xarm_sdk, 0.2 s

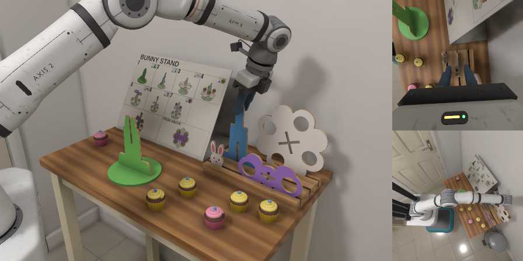R 719 118 201, -13 32 -94, 92 40 0, 30. Base. Camera 209 -640 553, 40 81 -42, 90 -44 0
arm.set_servo_cartesian([719.5, 117.8, 201.2, 179.8, -20.2, 113.4])
arm.set_gripper_position(233)
base.move(0.0, 0.0, 0.0)

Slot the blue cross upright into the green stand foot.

arm.set_servo_cartesian([719.6, 117.7, 200.8, 179.8, -20.2, 113.4])
arm.set_gripper_position(2)
base.move(-0.1, 0.0, 0.0)
